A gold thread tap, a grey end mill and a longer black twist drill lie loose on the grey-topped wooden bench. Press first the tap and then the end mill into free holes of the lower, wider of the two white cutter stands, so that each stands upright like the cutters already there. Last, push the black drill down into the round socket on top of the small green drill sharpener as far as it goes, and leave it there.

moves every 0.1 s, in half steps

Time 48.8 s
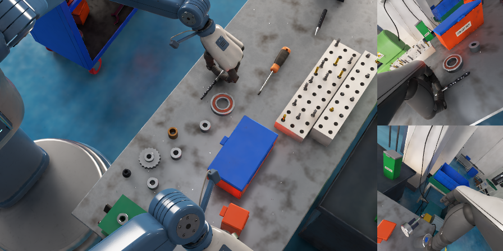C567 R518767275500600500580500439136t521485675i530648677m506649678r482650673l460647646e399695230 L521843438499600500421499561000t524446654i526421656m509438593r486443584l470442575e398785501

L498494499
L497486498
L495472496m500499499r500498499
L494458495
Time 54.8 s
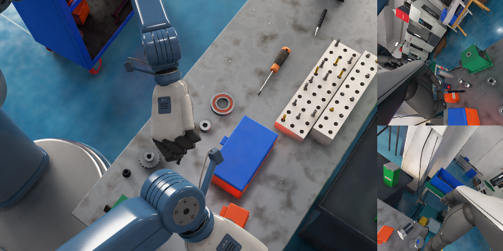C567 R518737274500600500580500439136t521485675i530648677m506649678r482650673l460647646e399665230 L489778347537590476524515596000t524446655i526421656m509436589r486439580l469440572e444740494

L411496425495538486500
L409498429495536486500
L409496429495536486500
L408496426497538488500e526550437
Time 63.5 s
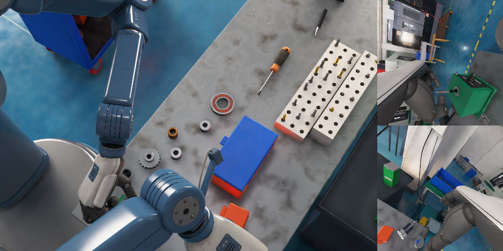C567 R518737275500600500580500439136t521485675i530648677m506649678r482650673l460647646e399665230 L447797310537581454578500563016t524460655i524407657m509438606r486443594l470445585e451767461

L528428506t498511504i498490504
L553430512t497511510i498494507
L573438516i498496507e548454505
L575450515i499496507e540458507
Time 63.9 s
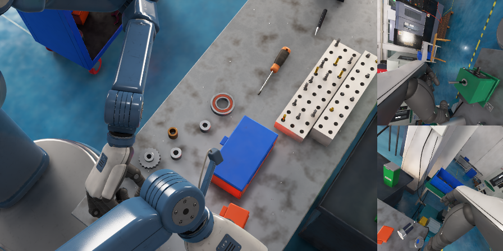C567 R518737274500600500580500439136t521485675i530648677m506649678r482650673l460647646e399665230 L457783313537581454578500563035t521473663i522397663m509438606r486443594l470445585e460759462

L565458513
L547468510t500500501
L532476506i500499500
L516486505
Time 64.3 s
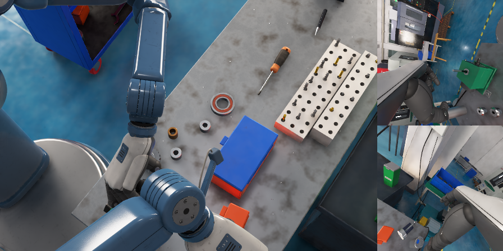C567 R518737275500600500580500439136t521485675i530648677m506649678r482650673l460647646e399665230 L468777315537581454578500563037t521474666i521393667m509438606r486443594l470445585e465753464

L506492502
hold
hold
hold
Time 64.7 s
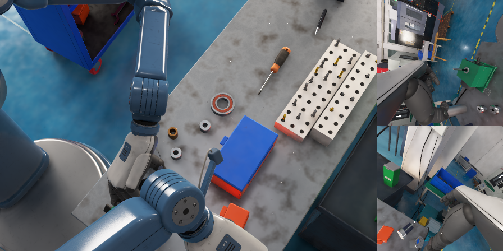C567 R518737274500600500580500439136t521485675i530648677m506649678r482650673l460647646e399665230 L469776315537581454578500563037t521474666i521393667m509438606r486443594l470445585e465752464

hold
hold
hold
hold
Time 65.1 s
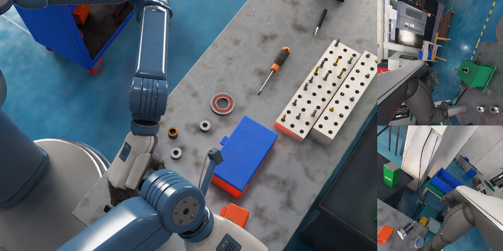C567 R518737274500600500580500439136t521485675i530648677m506649678r482650673l460647646e399665230 L469776315537581454578500563037t521474666i521393667m509438606r486443594l470445585e465752464

hold
hold
hold
hold
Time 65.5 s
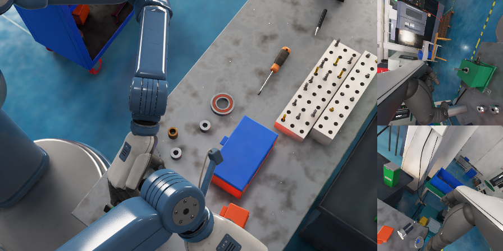C567 R518737274500600500580500439136t521485675i530648677m506649678r482650673l460647646e399665230 L469776315537581454578500563037t521474666i521393667m509438606r486443594l470445585e465752464

done
